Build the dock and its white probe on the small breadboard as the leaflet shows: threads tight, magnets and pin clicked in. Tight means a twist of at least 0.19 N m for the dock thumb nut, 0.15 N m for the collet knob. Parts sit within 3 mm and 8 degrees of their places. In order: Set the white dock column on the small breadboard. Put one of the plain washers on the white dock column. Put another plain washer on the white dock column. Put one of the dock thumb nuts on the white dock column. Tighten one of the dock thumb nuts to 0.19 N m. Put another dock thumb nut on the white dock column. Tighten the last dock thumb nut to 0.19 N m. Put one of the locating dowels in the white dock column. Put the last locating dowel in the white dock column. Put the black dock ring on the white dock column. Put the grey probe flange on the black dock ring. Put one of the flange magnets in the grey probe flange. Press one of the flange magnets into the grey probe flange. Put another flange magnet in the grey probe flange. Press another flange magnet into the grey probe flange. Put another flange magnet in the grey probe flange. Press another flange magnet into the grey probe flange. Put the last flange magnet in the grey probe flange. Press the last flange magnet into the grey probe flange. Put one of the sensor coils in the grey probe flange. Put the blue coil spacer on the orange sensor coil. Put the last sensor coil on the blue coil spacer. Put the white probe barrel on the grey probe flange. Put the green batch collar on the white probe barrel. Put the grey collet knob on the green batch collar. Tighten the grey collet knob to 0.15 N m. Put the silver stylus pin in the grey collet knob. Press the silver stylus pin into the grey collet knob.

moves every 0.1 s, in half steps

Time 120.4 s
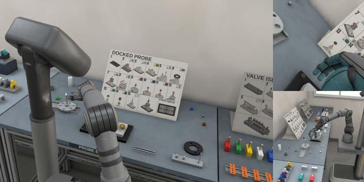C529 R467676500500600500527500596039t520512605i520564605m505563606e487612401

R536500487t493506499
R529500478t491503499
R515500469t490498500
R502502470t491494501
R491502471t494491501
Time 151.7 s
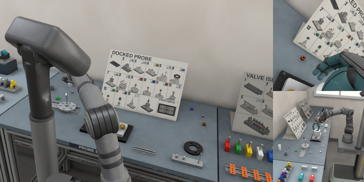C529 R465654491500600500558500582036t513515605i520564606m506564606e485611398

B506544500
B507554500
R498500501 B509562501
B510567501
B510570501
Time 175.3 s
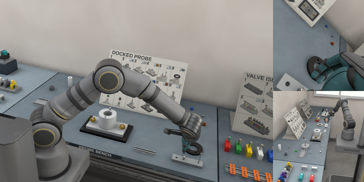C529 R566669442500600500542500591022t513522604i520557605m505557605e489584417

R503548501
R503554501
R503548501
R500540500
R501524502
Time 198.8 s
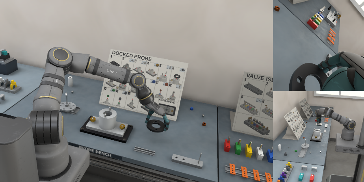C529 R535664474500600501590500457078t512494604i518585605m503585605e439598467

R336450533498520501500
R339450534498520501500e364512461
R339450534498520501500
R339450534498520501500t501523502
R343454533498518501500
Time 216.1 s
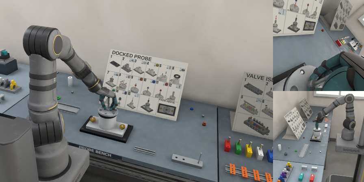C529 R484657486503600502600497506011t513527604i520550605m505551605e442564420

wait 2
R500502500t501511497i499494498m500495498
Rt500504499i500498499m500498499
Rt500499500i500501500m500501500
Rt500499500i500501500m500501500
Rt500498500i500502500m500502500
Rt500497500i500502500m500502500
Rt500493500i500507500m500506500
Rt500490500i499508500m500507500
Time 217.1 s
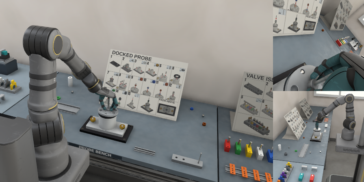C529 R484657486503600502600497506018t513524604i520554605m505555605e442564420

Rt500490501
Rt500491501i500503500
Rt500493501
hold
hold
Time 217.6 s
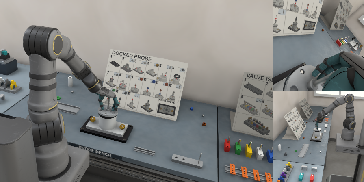C529 R484657486503600502600497506032t513516604i520560605m505560605e443564420

hold
hold
R501480502t500497500
R501456502
R501424502t500501500
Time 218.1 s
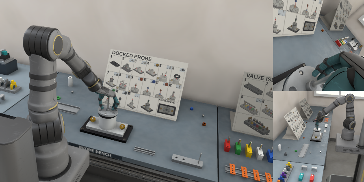C529 R484655486503600502600497506035t513513605i520560605m505560605e443564418

R502404499t500504500
R502404499t500505500
R502418499
R501446502
R501472502
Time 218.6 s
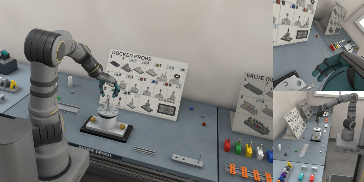C529 R484639486503600503600497506030t513518605i520560605m505560605e447563408

hold
hold
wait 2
Rt500497501i499504501m500497498
Rt500489501i498514501m499486489
Rt500479500i497523500m499478474
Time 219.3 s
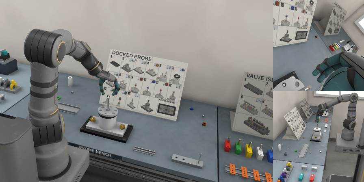C529 R484637486503600502600497506034t513514605i519566607m505555602e448563408

Rt500476498i496523498m500480467
Rt500482498i495515497m501490473
Rt500490498i496506498m501497485
Ri497502499
Rm500500496
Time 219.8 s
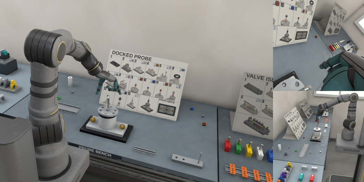C529 R484637486503600502600497506060t513490603i513589604m505536565e448563408

R499500503t500503501i499497501m500501497
R488508520500492500500t500509501i500492501
R471516543498484501500t500511501i500488501
R448530573498472501500t500512500i500488500
R429540597498462501500t500511500i500488500
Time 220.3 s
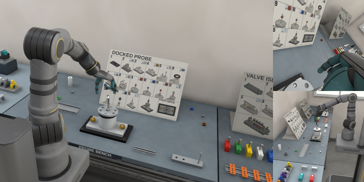C529 R479640492503600502599497514041t513503605i513575605m505537563e446563412

R415548613498454501500t500511500i500487500
R407552624498450501500t500513500i500487500
R405554628498448501500t500511500i500489500
R402554631501446502500t500509500i500495500
R402556631501446502500t500498500
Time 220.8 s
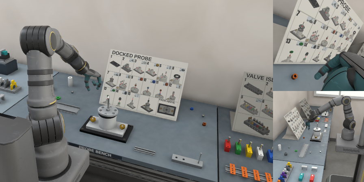C529 R462650516502600501589498546017t513518605i513560605m505537563e435567430

R402556631501446502500t500503499i500493499m500500499
R402556631499446503500t500501500i500498500m500500499
R402556631499446503500t500503500i500498500
R402554631499446503500t501509498i501493498m500500499
R404554630501446502500t500501500i500499500m500500501
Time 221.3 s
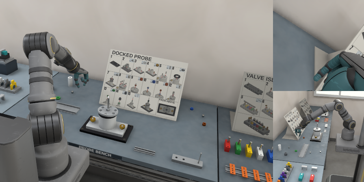C529 R443661542501600500567500574010t513523604i513553604m505537561e429578448

R407554627501448502500t500501500i500503500m500500501
R414556616501452502500t499498501i499505501
R432556593501462502500
R453552566501474502500
R475536538502484504500
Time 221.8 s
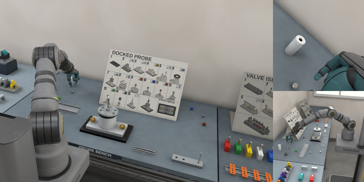C529 R429672561501600499545501589013t513521605i513558605m505537562e429595464

R489520517
hold
hold
hold
hold
R500522500
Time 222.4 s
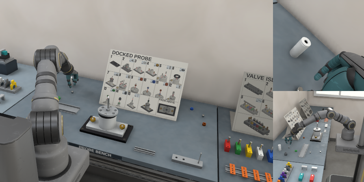C529 R428674563500600500543500590014t512521605i513558605m505537562e429598465

R498546501
R498560501
R500556500
R500538500
hold
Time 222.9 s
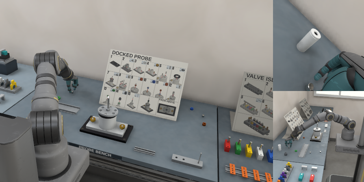C529 R427682563500600500543500590013t512521605i513558605m505537562e428602467

R500506500502500499500
hold
R502498499
R502498499500500500500
Rt500504500i500498500
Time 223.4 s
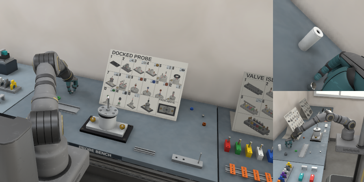C529 R427683563500600500543500590013t512521605i513558605m505537562e427603467

Rt500506500i500495500
R504500498t500506500
Rt500505500i500495500
Rt500502499i500498499
Rt501506498i501494498m500500499
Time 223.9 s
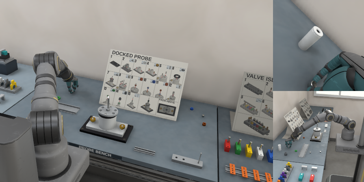C529 R427684563500600500543500590003t513528604i513552605m505537562e427603467

R502498499t500501500i500499500m499500500
Rt500504499i500496499m500500499
Rt500508498i501492498m500500497
Rt501509497
Rm500500497
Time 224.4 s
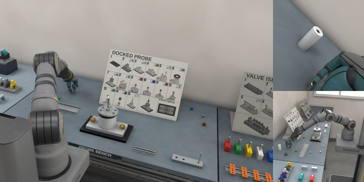C529 R427683563500600500543500590001t513530604i513550605m505537559e427603467

Rm500500497
Ri501492498
Ri501492497m500500497
Rt500507498
hold
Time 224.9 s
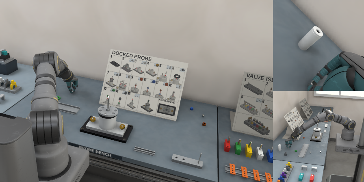C529 R427683563500600500543500590001t513530604i513550605m505537556e427603467

Rm500500498
R502494499
R502474499
R502448499m500501498
R502410499
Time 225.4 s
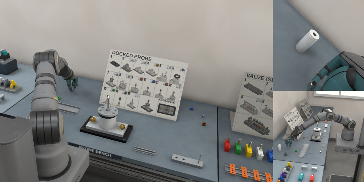C529 R427679563500600500543500590001t513530604i513550605m505538553e428601467

R502380499
R510356493500498500500
R523348483500496500500
R554362465500488500500
R582386445498482501500
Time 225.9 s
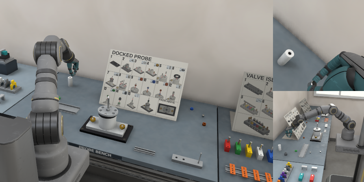C529 R430656561500600501541499591001t513530604i513550605m505538552e432589460

R610424426497476499500
R626452413498472501500
R631474405500468500500
R633482400500468500500
R629486393499468498500
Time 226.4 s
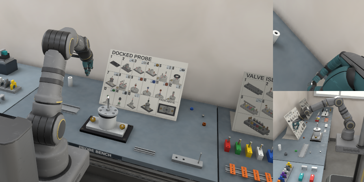C529 R455645543500600501522499598001t513530604i513550605m505538552e446573444

R625488386499468498500
R617488379497468499500
R609488372498468501500
R599488366498468501500
R591490361498468501500
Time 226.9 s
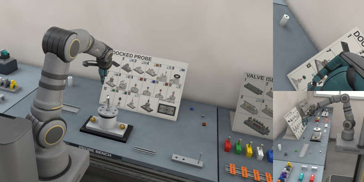C529 R474642521501600500503500600001t513530604i513550605m505538552e453566426

R585490357500466500500
R581494358500468500500
R574508363501468502500
R566528377499472503500
R548546411499480503500
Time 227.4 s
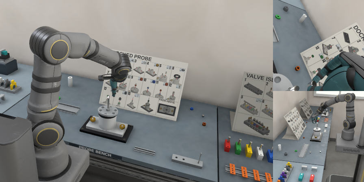C529 R490643492501600501480499598001t513530604i513550605m505538552e449564416

R530556446498488501500
R515546476
hold
hold
hold
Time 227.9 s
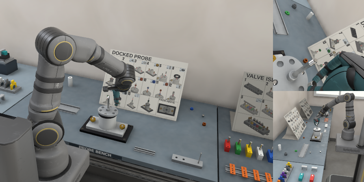C529 R493650487500600500477500597001t513530604i513550605m505538552e452564416

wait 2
R500500500
R500506500
R500518500
R500528500
R500532500
R500532500
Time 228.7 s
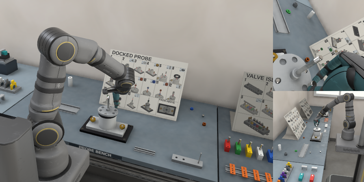C529 R492653487500600500477500597001t513530604i513550605m505538552e453565417

R500528500
R500520500
R500512500
hold
hold
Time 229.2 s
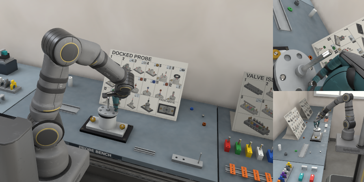C529 R492657487500600500477500597001t513530604i513550605m505538552e455565418

hold
Rt501504499i501496499
Rt500499500i500499500
Ri500501500
Rt500498500i500502500
Rt500498500i500502500
Rt500498500i500503500
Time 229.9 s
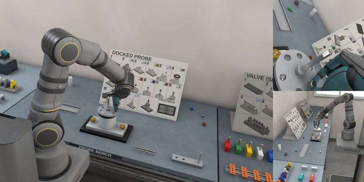C529 R492657487500600500477500597004t513528604i513552605m505538552e455565418

Rt500498500
Rt500498500
Rt500498500
hold
R501494502
R501480502
R501474497t500499500m500500501
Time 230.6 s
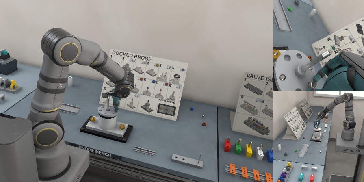C529 R492657487501600500477500597008t512525604i513554605m505538552e455565418

R502476490m500499504
R504486482501500502500t500499500i499501500m500498506
R507496478m500500504
R506502481t500499501m500500502
R505508488i500501501m500500502
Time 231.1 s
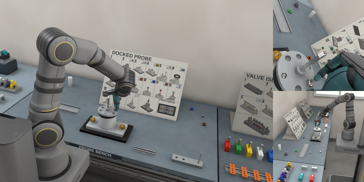C529 R493654484500600501477499597009t512524604i513555605m505537558e452564416

R502512495m500500502
R502516499
R500514500m500500502
R500512500
Rm500500502
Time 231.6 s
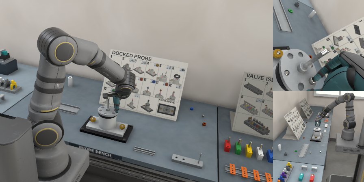C529 R493655483500600501477499597010t512523605i513556606m505536560e453564416

Rm500500502
Ri500499500
Ri500499499
hold
R502498499t500498500i500501500
R502472499
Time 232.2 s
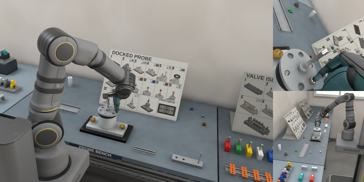C529 R493655483500600501477499597011t512523605i512556605m506536562e453564416

R502436499
R498394501
R479380507499492498500
R443390517500478500500
R404432528500464500500
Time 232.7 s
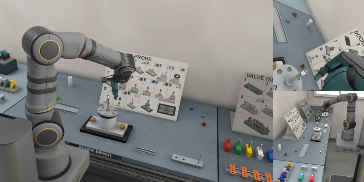C529 R489637484501600501471499596013t512521605i513557605m506536562e444563413

R376482539498452501500
R360526543498446501500
R353552544498442501500
R352564545500442500500
R351566543501442502500
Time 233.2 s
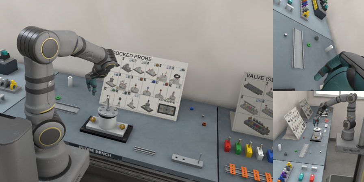C529 R462642493501600500439500580013t512521605i513557605m506536562e442563413

R351566543501442502500
R351566543501442502500
R349568544500442500500
R350566546500442500500e559526586
R350566546501442502500e556538601
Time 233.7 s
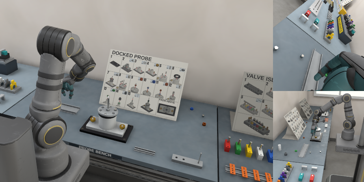C529 R433655502501600499414501550013t512521605i513557605m506536562e450565424

R350564546501442502500
R353566544501444502500
R360566543501446502500
R381566536501454502500
R410562527501466502500
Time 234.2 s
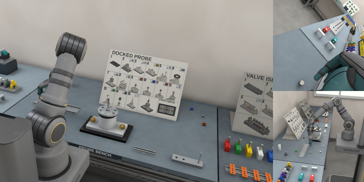C529 R406668510500600499401500516013t512521605i513557605m506536562e456576446

R443552517502478499500
hold
R489516506
hold
R501500502
